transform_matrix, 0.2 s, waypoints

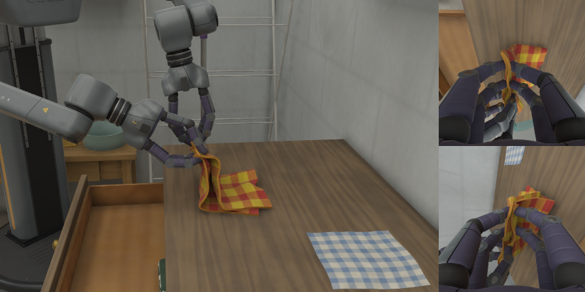R 837 -130 907, 66 57 -49, -17 -52 -84, 2, tips 22 -8 176, 22 13 176, -22 10 176, -22 -11 176. L 781 -63 912, 20 10 -97, 72 66 22, 1, tips 22 1 175, 22 -19 176, -22 -18 176, -22 3 176. Camera 1467 -866 1314, -57 73 -38, 79 62 1
right matrix: 0.736 -0.165 0.657 0.837 -0.629 -0.525 0.573 -0.130 0.250 -0.835 -0.490 0.907; gripper: 0.002; thumb: 0.022 -0.008 0.176; index: 0.022 0.013 0.176; middle: -0.022 0.010 0.176; ring: -0.022 -0.011 0.176
left matrix: -0.664 0.721 0.201 0.781 0.746 0.658 0.102 -0.063 -0.059 0.217 -0.974 0.912; gripper: 0.001; thumb: 0.022 0.001 0.175; index: 0.022 -0.019 0.176; middle: -0.022 -0.018 0.176; ring: -0.022 0.003 0.176

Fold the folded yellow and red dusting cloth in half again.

right matrix: 0.714 -0.212 0.667 0.819 -0.668 -0.489 0.560 -0.149 0.207 -0.846 -0.491 0.882; gripper: 0.000; thumb: 0.022 0.027 0.154; index: 0.022 -0.035 0.143; middle: -0.022 -0.038 0.142; ring: -0.022 0.037 0.142
left matrix: -0.701 0.685 0.197 0.764 0.709 0.699 0.095 -0.080 -0.073 0.207 -0.976 0.887; gripper: 0.000; thumb: 0.022 -0.031 0.153; index: 0.022 0.031 0.145; middle: -0.022 0.032 0.145; ring: -0.022 -0.044 0.140
